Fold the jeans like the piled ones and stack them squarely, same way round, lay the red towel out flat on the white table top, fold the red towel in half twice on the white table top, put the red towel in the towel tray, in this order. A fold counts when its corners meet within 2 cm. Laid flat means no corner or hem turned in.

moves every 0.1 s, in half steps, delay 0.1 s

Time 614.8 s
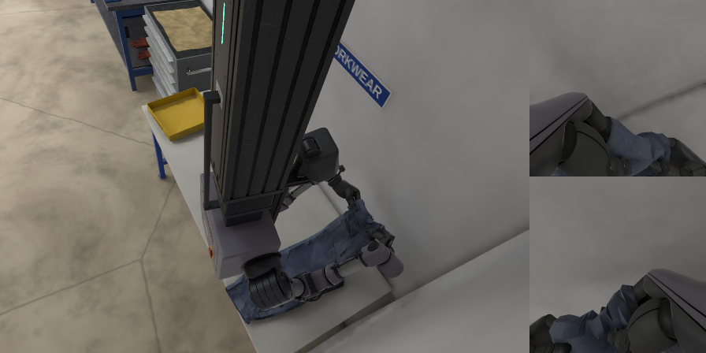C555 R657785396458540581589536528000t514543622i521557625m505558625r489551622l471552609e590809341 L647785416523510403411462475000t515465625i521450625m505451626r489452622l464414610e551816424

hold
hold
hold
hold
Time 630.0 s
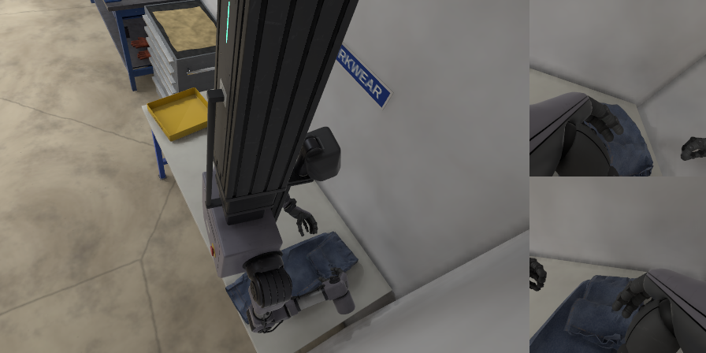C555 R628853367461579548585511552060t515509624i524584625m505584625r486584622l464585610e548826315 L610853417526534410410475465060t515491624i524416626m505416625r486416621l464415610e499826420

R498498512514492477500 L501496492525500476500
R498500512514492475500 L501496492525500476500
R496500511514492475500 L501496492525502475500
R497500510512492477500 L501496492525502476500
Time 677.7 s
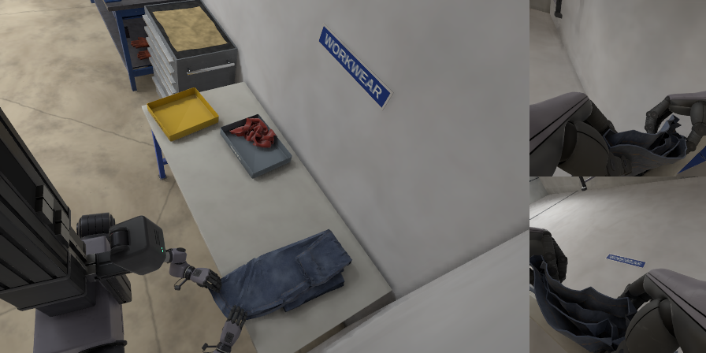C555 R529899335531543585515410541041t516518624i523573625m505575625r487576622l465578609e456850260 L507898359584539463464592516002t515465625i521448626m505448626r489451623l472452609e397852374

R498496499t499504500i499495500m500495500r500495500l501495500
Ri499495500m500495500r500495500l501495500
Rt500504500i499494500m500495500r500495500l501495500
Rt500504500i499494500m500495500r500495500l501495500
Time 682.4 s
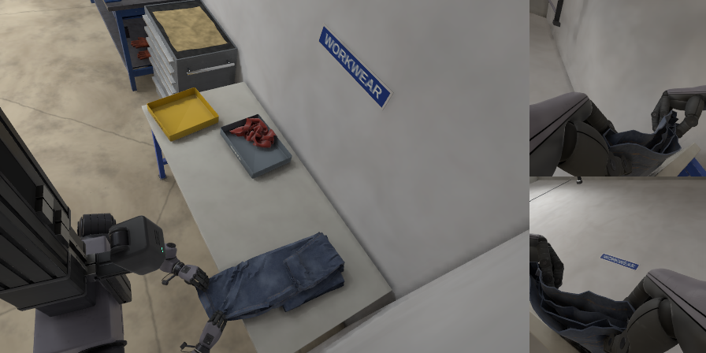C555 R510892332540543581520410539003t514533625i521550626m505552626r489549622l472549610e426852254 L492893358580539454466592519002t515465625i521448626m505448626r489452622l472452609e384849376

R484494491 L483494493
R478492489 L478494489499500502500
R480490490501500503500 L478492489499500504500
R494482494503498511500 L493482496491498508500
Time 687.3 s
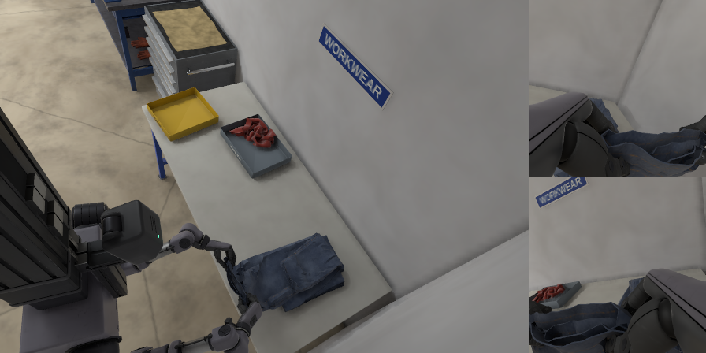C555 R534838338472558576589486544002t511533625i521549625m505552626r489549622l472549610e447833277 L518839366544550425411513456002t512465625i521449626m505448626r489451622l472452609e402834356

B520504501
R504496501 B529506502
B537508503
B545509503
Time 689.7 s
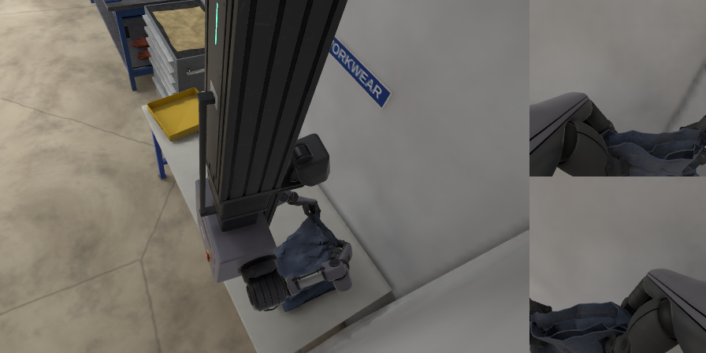C555 R634838402467558575586486549002t512533625i521549625m505552626r489548622l472549610e551833336 L617839429548550428413513452002t512465625i521449626m505448626r489452622l472452609e502834413

hold
hold
hold
hold
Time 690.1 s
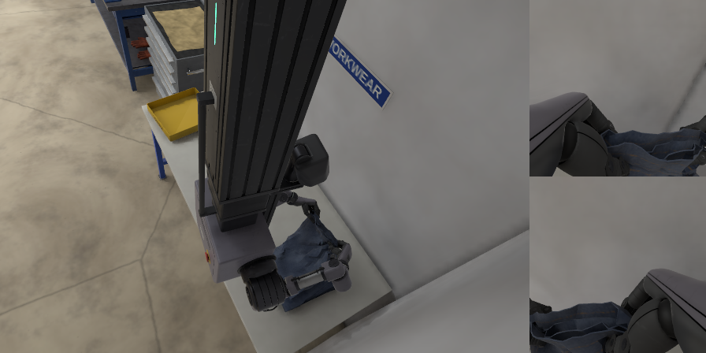C555 R634838401467558575586486549002t512533625i521549625m505552626r489548622l472549610e551833336 L616839429548550428413513451002t512465625i521449626m505448626r489452622l472452609e502834412

R506506502495500509500 L507506503495500509500
R511514506489502517500 L512512507489502517500
R516516508488502521500 L517514511488502521500
R516514508490502522500 L515516510490502522500
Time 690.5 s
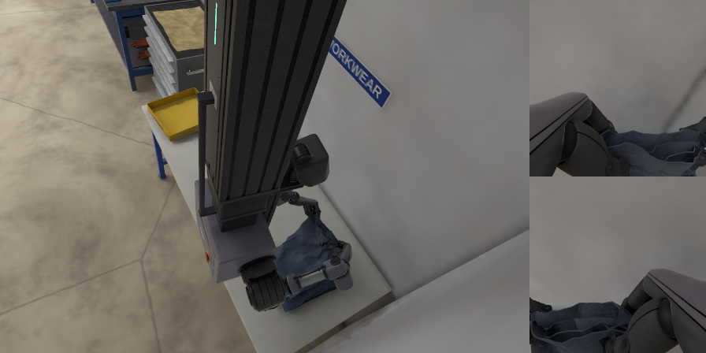C555 R635840402463559572588495548002t511533625i521549625m505552626r489548622l472549610e553832337 L618841429543550425412503452002t511465625i521449626m505448626r489451622l472452609e504834414

R513516505487500523500 L515516506490502522500
R514516503487500523500 L515516506488502521500
R515516506488502521500 L516514508488500521500
R515518506488502521500 L516514508488500521500
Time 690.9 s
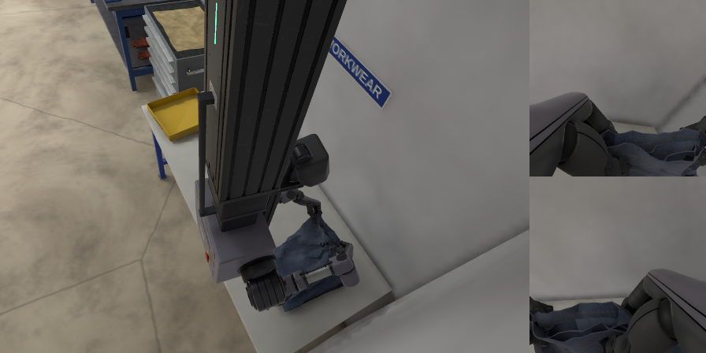C555 R638844403454557568587514547002t511533625i521549625m505552626r489548622l472549610e559830340 L621844430535550420413486453002t511465625i521449626m505448626r489451622l472452609e511834418

R515516506488500521500 L514514507490502522500
R515516506487500523500 L514516507490502522500
R515516506487502523500 L516516508488502521500
R513516505488502521500 L516516508487502523500
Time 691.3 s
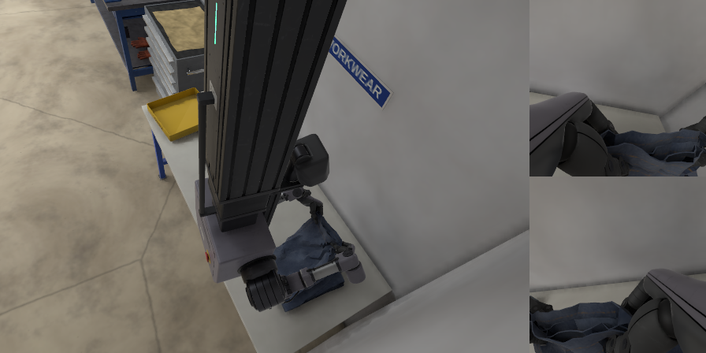C555 R640848404445555563584532545002t511533625i521549625m505552626r489548622l472549610e566827342 L624848432526548416416469456001t511465625i521449626m505448626r489451622l472452609e517834423

R513518505488502521500 L514516507488502521500
R515520506487502523500 L514518507488502521500
R515522506487502523500 L516520508488502521500
R515522506490504522500 L518522509490500522500
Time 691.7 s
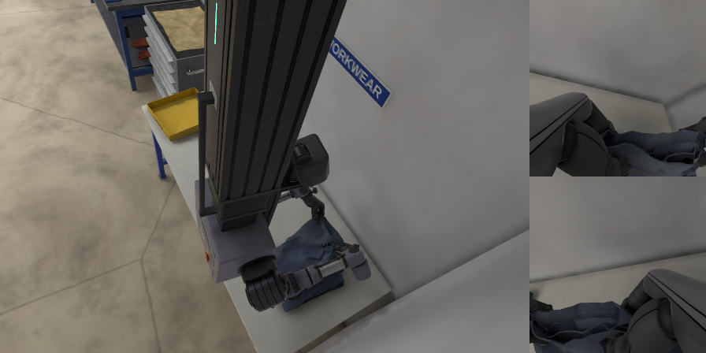C555 R642852405437551559577549540002t510533625i521549625m505552626r489548622l472549610e574824344 L626851433518543412422452461001t511465625i521449626m505448626r489451622l472452609e524832428

R515526506490504522500 L519524507488500521500
R516528504490504522500 L517526506487502523500
R515526506490504522500 L518526509487502523500
R515524506490504522500 L517526511490502522500
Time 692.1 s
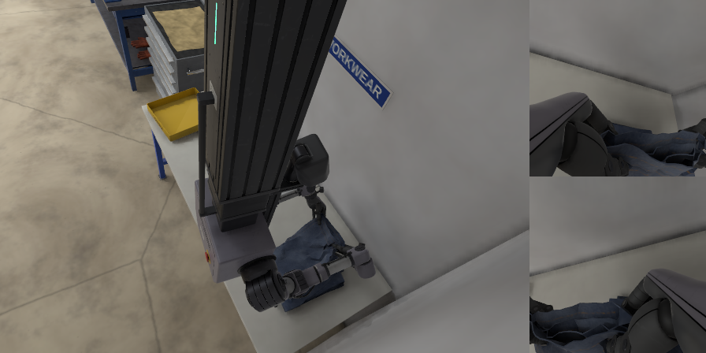C555 R645857406431544558569564534002t510533625i521548625m505552626r489548622l472549610e581820346 L630856434510538408430437466001t511465625i521449626m505448626r489451622l472452609e532829432

R515526506490504522500 L516526508488502521500
R516528504490504522500 L516526508488502521500
R516526504489504524500 L519526507488502521500
R513522505490504522500 L517524506490500520500
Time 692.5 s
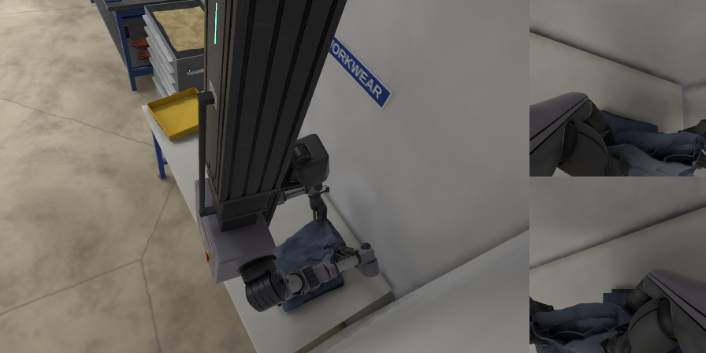C555 R648863407426536557558576527002t510534625i521548625m505552626r489548622l472549610e590813347 L633862436504530405441424474001t511465625i521450626m505448626r489451622l472452609e541825437

R509514503493504512500 L511516506495500513500
L503506503498500506500
hold
R502500501500500500500
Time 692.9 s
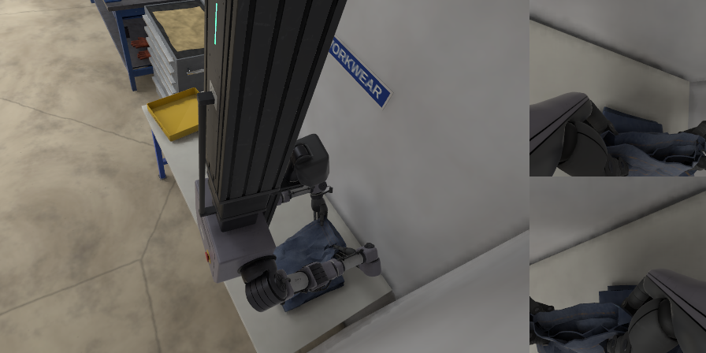C555 R649865407424532557552582523001t510534625i520548625m505552626r489548622l472549610e597806349 L635865436501526404447418477001t510465625i521450626m505448626r489451622l472452609e547821440

hold
R503498499
hold
hold
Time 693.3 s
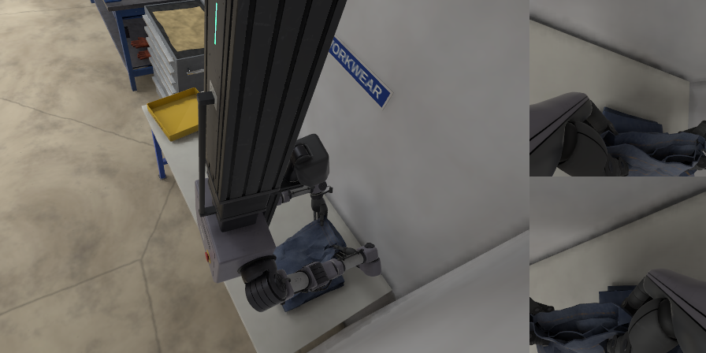C555 R649865407424532557552582523002t510534625i520548625m505552626r489548622l472549610e597806349 L635864436501527404447418477001t510465625i521450626m505448626r489451622l472452609e547821440

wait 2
R502498501
R504498501
hold
R503498499
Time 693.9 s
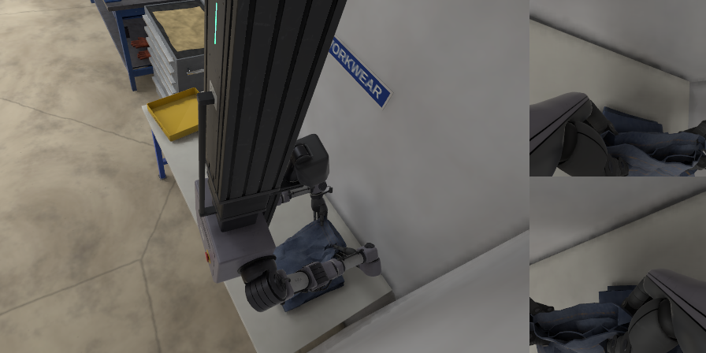C555 R649865407424532557552582523002t510534625i520548625m505552626r489548622l472549610e597806349 L635865436501527404447418477001t510465625i521450626m505448626r489451622l472452609e547821440

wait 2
Rt510540481 Lt509461481
Rt508531487i499488494m500494496r500504501l499505501 Lt508470487i499513494m500505496r500497500l499495501
Rt506509496i501507500m500508499r499514501l497516501 Lt505492496i501495499m500492499r499486501l497487501
Rt505491499i502519501m500518499r498524501l496519500 Lt505510499i502483500m500486499r498477501l496481500
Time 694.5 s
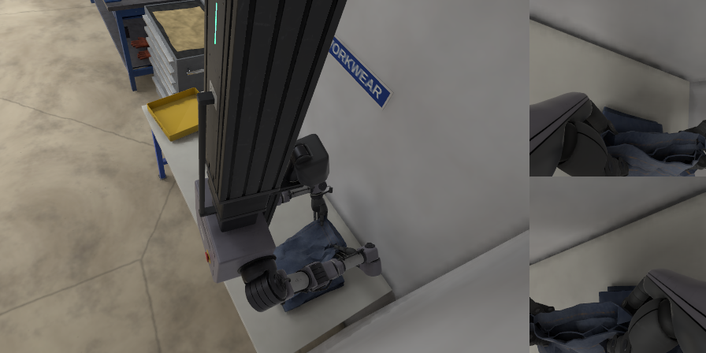C555 R649865407424532557552582523003t510535624i521552626m505555625r489553623l470555610e598806349 L635865436501527404447418477003t511464624i521447626m505444625r489446623l471446610e547821440

Rt505485500i502521500m500516500r499516499l496517499 Lt504515500i502481500m500483500r499485499l496481499
Rt503482501i502518499m500515500l498509499 Lt503518501i502482499m500486500r499492498
Rt501492501i501512498m500506500r500503499l499505499 Lt500508501i501490499m500493500r500497498
Rt500499500i500503499m500501500r500503500 Lt500502500i500498499m500499500
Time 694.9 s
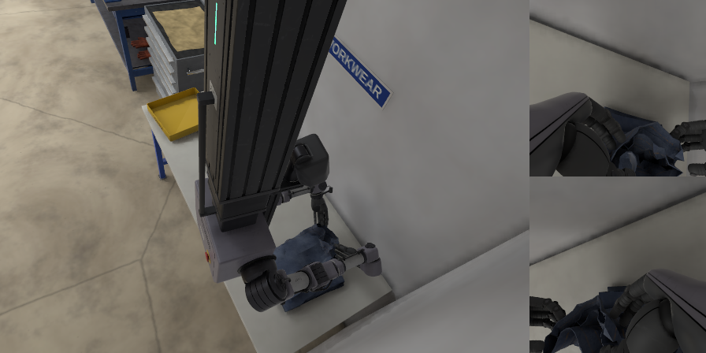C555 R650865407424532557552582523037t516521624i523573625m505573625r487569622l467571610e598806349 L635864436501527404447418477037t516479624i523427625m505427625r487430622l467428609e547821440

Rt499502500i500498500 Lt499499500i500502500
Ri500496501
Lt500499500
hold
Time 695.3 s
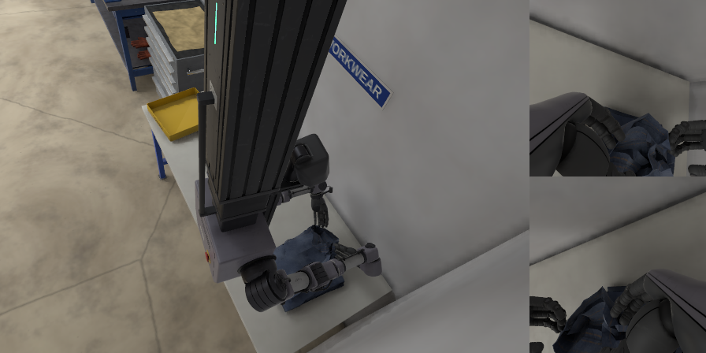C555 R650865407424532557552582523036t515522624i523572625m505572625r487572622l467572609e598806349 L635864436501527404447418477036t515479624i523427625m505428625r487428621l467427609e547821440

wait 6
R498502499
hold
hold
hold
hold
R506498489 L496498511
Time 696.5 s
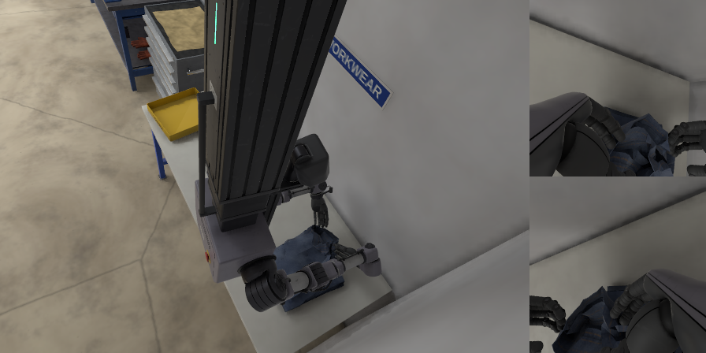C555 R649865407424532557552582523036t515522624i523572625m505572625r487572622l467572609e597806349 L635864436501527404447418477036t515479624i523427625m505428625r487428621l467427609e547821440

R514498480 L493498525
R519500473 L492500533
R518500475 L492500533
R516500474 L490500533
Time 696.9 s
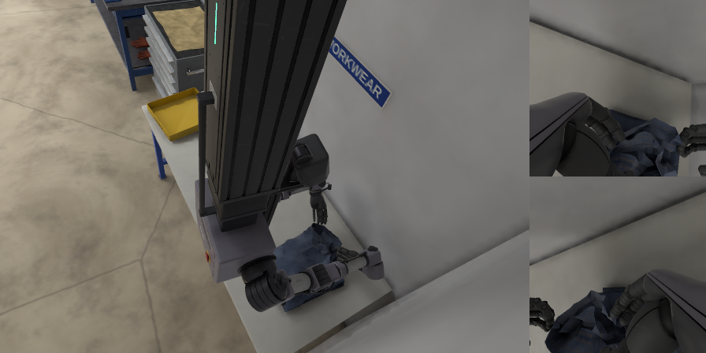C555 R652865403424532557552582523036t515522624i523572625m505572625r487572622l467572609e600805347 L634864441501527404447418477036t515478624i523427625m505428625r487428621l467427609e547820443

R517500472 L490500533
R517500472 L491500531
R519500473 L493500531
R519498473 L493502531
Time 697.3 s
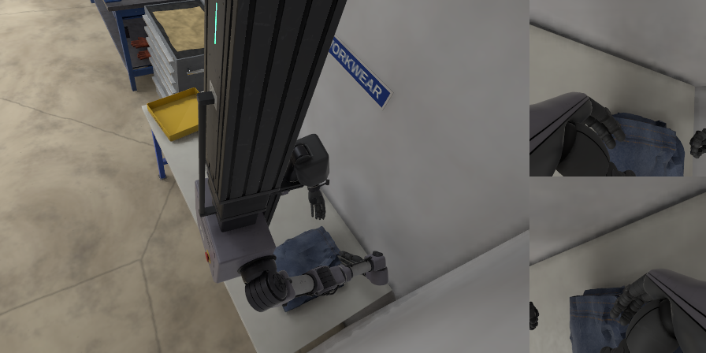C555 R655865397424532557552582523035t515522624i523572625m505572625r487572622l467572609e603802344 L632864448501527404447418477036t515478624i523427625m505428625r487428621l467427609e546819448

R516500474 L493500531
R517500472 L490500533
R515500476 L491500529
R512498485 L495500519
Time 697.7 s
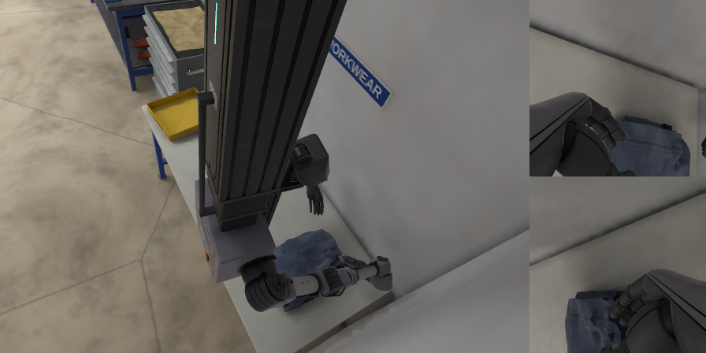C555 R659865392424532557552582523035t515522624i523572625m505572625r487572622l467572609e608797342 L630864455501527404447418477036t515478624i523427625m505428625r487428621l467427609e546817452

hold
hold
hold
R500500500 L500500500
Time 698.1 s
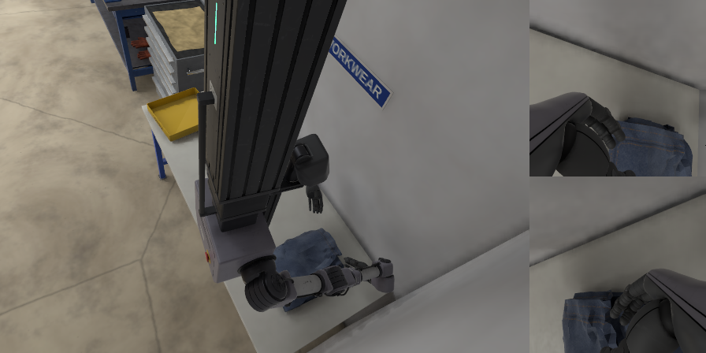C555 R660865390424532557552582523035t515522624i523572625m505572625r487572622l467572609e611794342 L630864456501527404447418477036t515478624i523427625m505428625r487428621l467427609e546817454

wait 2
R496492499505492493500t500496500i500504500m500504500r500504500l499504500
R493482497507482486500t500493500i501507500m500507500r499507500l499507500
R488480493509478482500t500490500i501510500m500510500r499510500l498510500
R489478496511478483500t500489500i501510500m500510500r499510500l498507501
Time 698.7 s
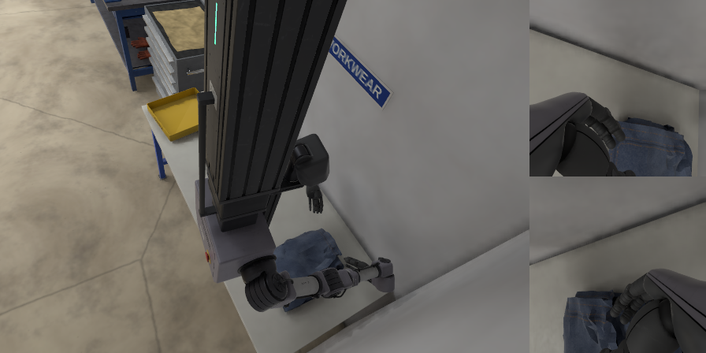C555 R659863390423535553555579528042t515518624i523576625m505576625r487576622l466576609e607799341 L630864456501527404447418477036t515478624i523427625m505428625r487428621l467427609e546817454

R489478496511478483500t500490500i501509500m500509500r499509500l499506501
R489478496511478483500
R489480496510478485500
R489478496510478485500l499503499
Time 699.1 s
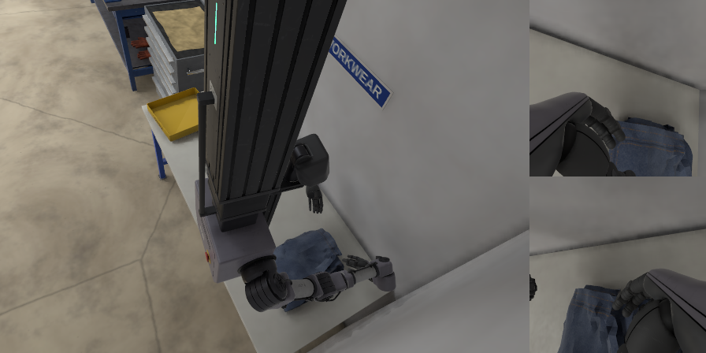C555 R657859389420542543559568543066t515506624i524587625m505587625r486587622l464586610e603805339 L630864456501527404447418477036t515478624i523427625m505428625r487428621l467427609e546817454

R489478494511478483500
R487480495511478483500
R487484495510478485500
R485488499510478485500
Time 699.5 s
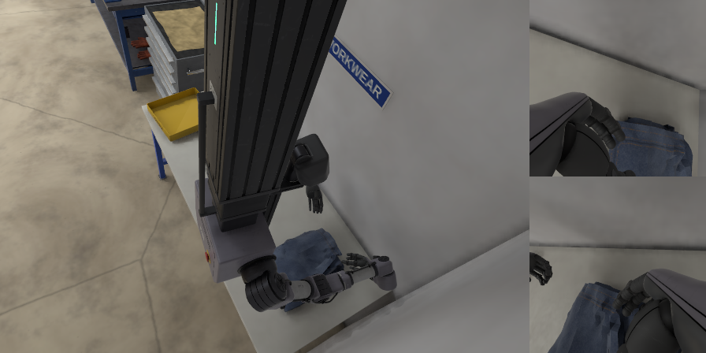C555 R654855387420550534559557557067t515505624i524588625m505588625r486588622l463589609e600808338 L630864456501527404447418477036t515478624i523427625m505428625r487428621l467427609e546817454

R485496501510478485500
R482504502511478483500
R482506504511478483500
R482504504511480483500
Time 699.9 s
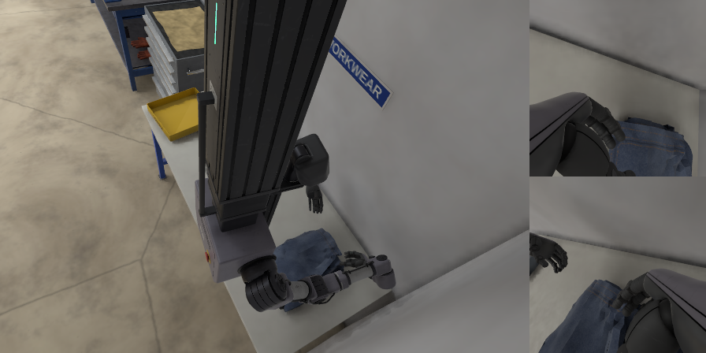C555 R651854387422557525555546570068t515505624i524588625m505588625r486588622l463589609e597811338 L630864456501527404447418477036t515478624i523427625m505428625r487428621l467427609e546817454

R482504502508480484500
R480504501508478484500
R480504503511478483500
R480506503511478483500
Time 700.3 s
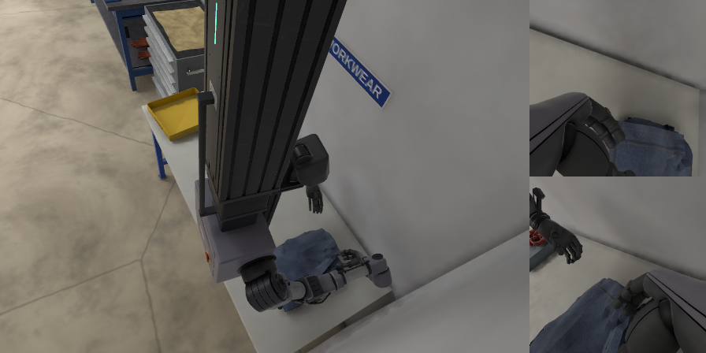C555 R647855387426566517549534580068t515505624i524588625m505588625r486588622l463589609e594814339 L630864456501527404447418477036t515478624i523427625m505428625r487428621l467427609e546817454

R480506501511478483500
R480506501510478485500
R482504502508478484500
R482504502509478482500
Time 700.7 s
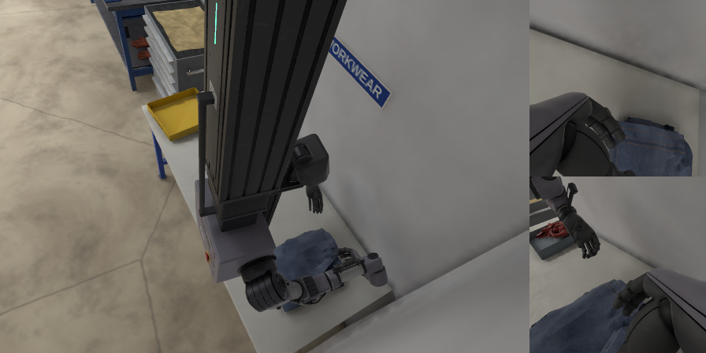C555 R643856388433574511539522590068t515505624i524588625m505588625r486588622l463589609e590817339 L630864456501527404447418477036t515478624i523427625m505428625r487428621l467427609e546817454

R480506501511478483500
R478506501510480485500
R478506501509478482500 L500500500
R480506501509478482500
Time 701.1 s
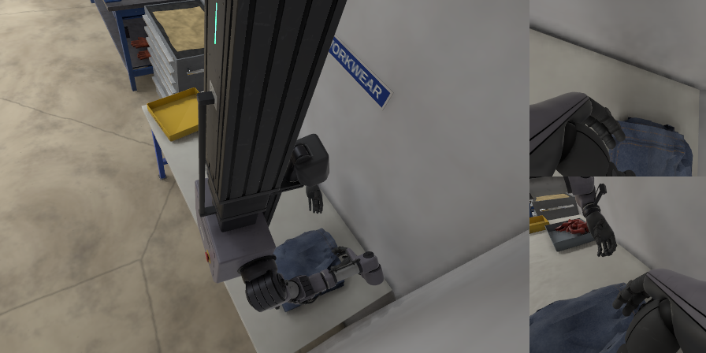C555 R639858388443582506525510596068t515505624i524588625m505588625r486588622l463589609e585820340 L630864456501527404447418477036t515478624i523427625m505428625r487428621l467427609e546817454

R480506501511478483500
R480506501510478485500
R480504501510478485500
R480504501508480484500
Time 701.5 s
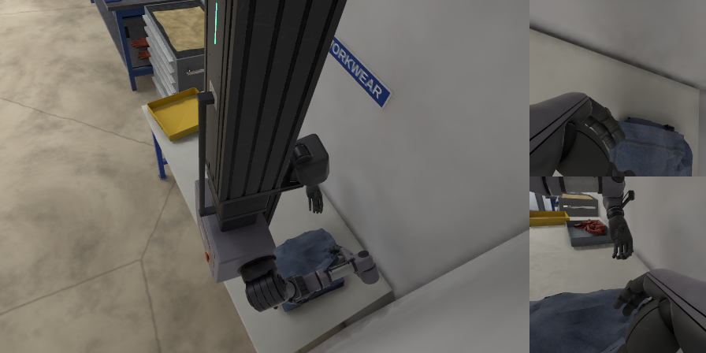C555 R636859388452588504512502599068t515505624i524588625m505588625r486588622l463589609e581821341 L630864456501527404447418477036t515478624i523427625m505428625r487428621l467427609e546817454

R481506499509480482500
R481506499511478483500
R479506499511478483500
R480506501509478482500
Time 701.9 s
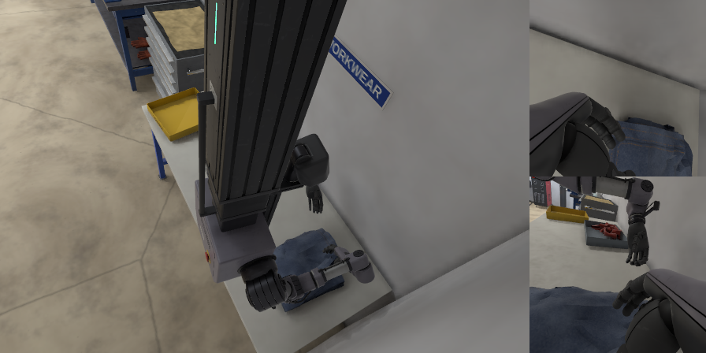C555 R632860388463593504496494600068t515505624i524588625m505588625r486588622l463589609e577824341 L630864456501527404447418477036t515478624i523427625m505428625r487428621l467427609e546817454

R478506501508478484500
R480506501510478485500
R479506499511478483500
R479506499509478482500
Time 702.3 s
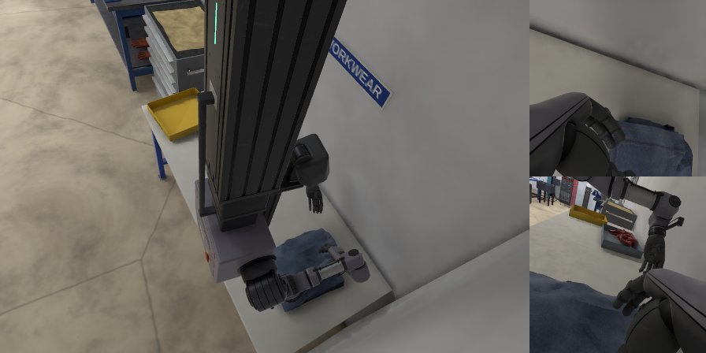C555 R628862388474597505479489597068t515505624i524588625m505588625r486588622l463589609e572825342 L630864456501527404447418477036t515478624i523427625m505428625r487428621l467427609e546817454

R481508499508478484500
R480508501510478485500
R481506499510480485500
R481508499508480484500
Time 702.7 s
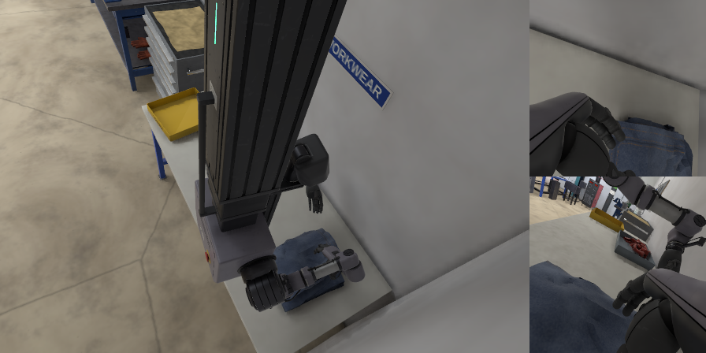C555 R624863388487599510461486591068t515505624i524588625m505588625r486588622l463589609e565827343 L630864456501527404447418477036t515478624i523427625m505428625r487428621l467427609e546817454

R487520500506486489500
R494534500
R498542499
R500538500
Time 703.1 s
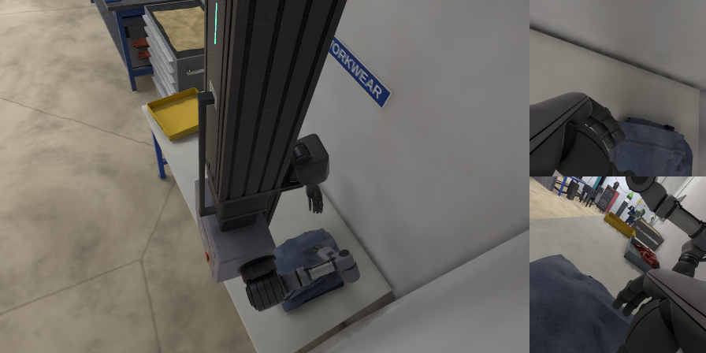C555 R622867388493599512453486587068t515505624i524588625m505588625r486588622l463589609e563828343 L630864456501527404447418477036t515478624i523427625m505428625r487428621l467427609e546817454

R500524500
hold
hold
hold
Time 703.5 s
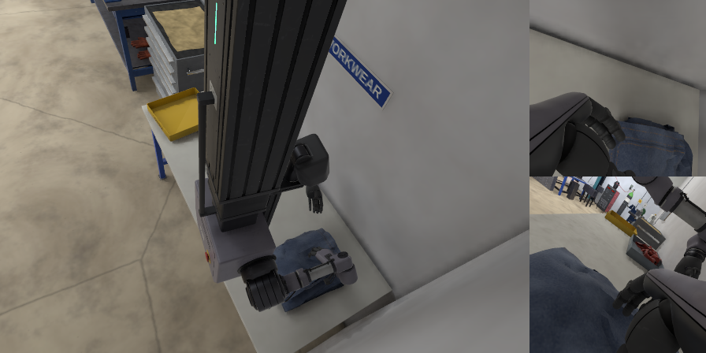C555 R622873388492599512453486587068t515505624i524588625m505588625r486588622l463589609e563828342 L630864456501527404447418477036t515478624i523427625m505428625r487428621l467427609e546817454

R500502500
R500506500
R500510500
R500512500
R500512500
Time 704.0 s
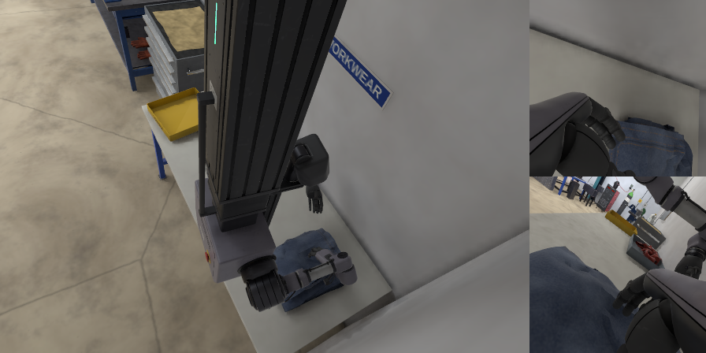C555 R622874388492599512453486587068t515505624i524588625m505588625r486588622l463589609e563828342 L630864456501527404447418477036t515478624i523427625m505428625r487428621l467427609e546817454

R500512500
R502512501
R502512501
R500512500
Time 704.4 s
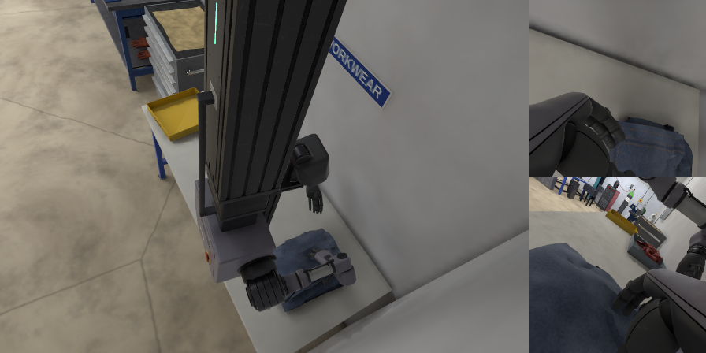C555 R622876388492599512453486587068t515505624i524588625m505588625r486588622l463589609e564828342 L630864456501527404447418477036t515478624i523427625m505428625r487428621l467427609e546817454

R501510498
R501510498
R500512500
R499512502
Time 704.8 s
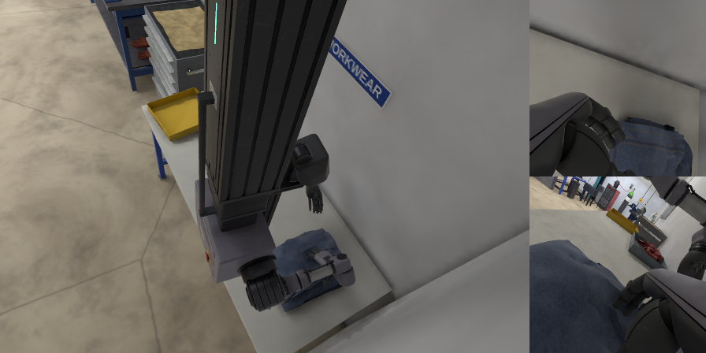C555 R622879388492599512453486587068t515505624i524588625m505588625r486588622l463589609e564828342 L630864456501527404447418477036t515478624i523427625m505428625r487428621l467427609e546817454

R500510500
R500510500
R500512500
R500514500
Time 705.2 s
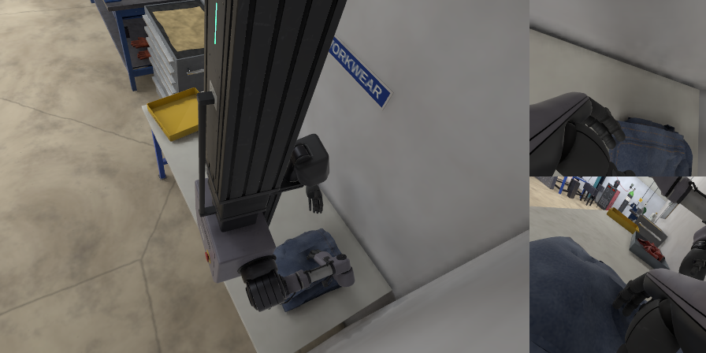C555 R622881388492599512453486587067t515505624i524588625m505588625r486588622l463589609e564828341 L630864456501527404447418477036t515478624i523427625m505428625r487428621l467427609e546817454

R500514500
R498514499
R498500499
Rt500500501
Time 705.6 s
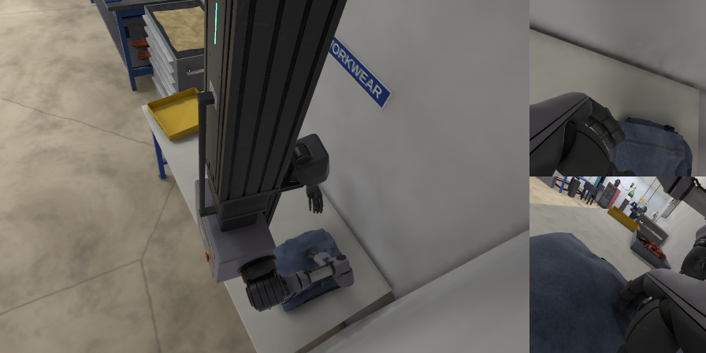C555 R622883388493599512453486587067t515506624i524588625m505588625r486588622l463589609e564828342 L630864456501527404447418477036t515478624i523427625m505428625r487428621l467427609e546817454

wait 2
Rt500499500
hold
Rt500497500i500499500l500499500
R498506499t500503500i500497500m500498500r500496500l501496500
R498508499t500508500i500494500m500497500r501494500l501494500
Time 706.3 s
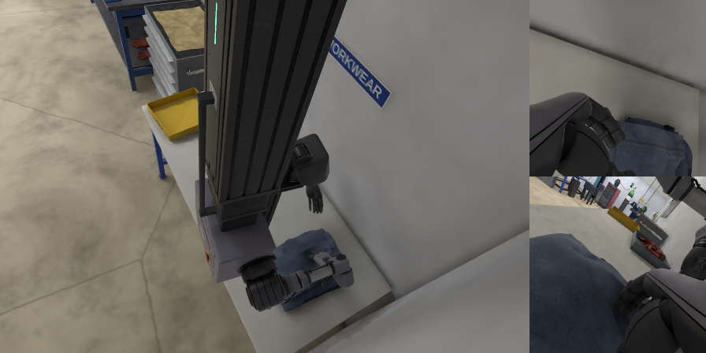C555 R622882388493599512453486587067t515506625i524588625m505588625r486588622l463588609e564828342 L630864456501527404447418477036t515478624i523427625m505428625r487428621l467427609e546817454

R498508499t500509500l501495500
R498508499i500496500m500496500r500495500l501495500
R498506499i500497500m500496500r500495500l501495500
R499506502t500501500m500496500r500495500l501495500
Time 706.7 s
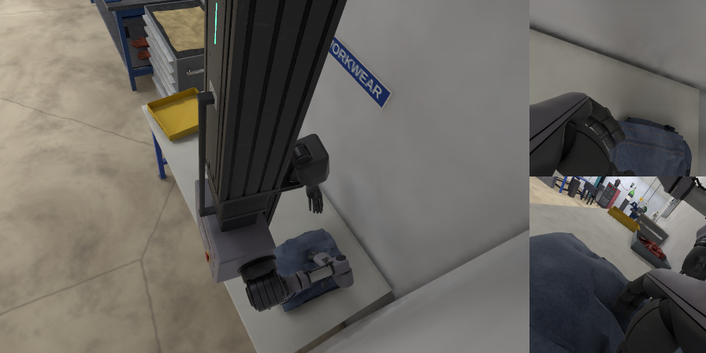C555 R622883388493599512453486587056t515512625i524582625m505585625r486582622l465581609e564828341 L630864456501527404447418477036t515478624i523427625m505428625r487428621l467427609e546817454

R497508501i500498500r500496500
R498508499i500498500m500498500r500497500l501498500
R499508497
R500510494500502500500r500498500l500498500
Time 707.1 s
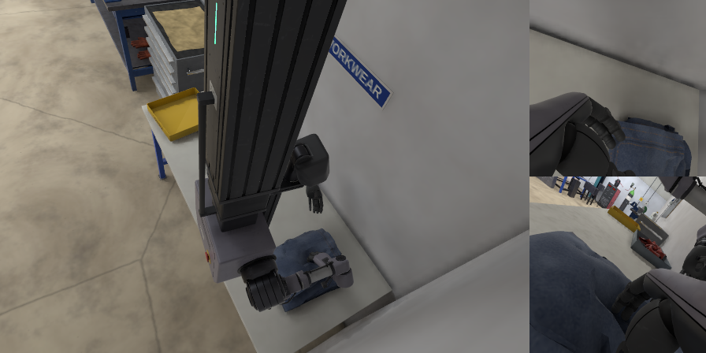C555 R622884388493599512453486587053t515513625i524580625m505581625r487576622l466576609e565828341 L630864456501527404447418477036t515478624i523427625m505428625r487428621l467427609e546817454

R501510492i500498500m500498500r500498500
R502508488r500498500l500498500
R501510485t500499500i500497500m500498500r500498500
R501510485502502501500m500498500r500498500l500498500
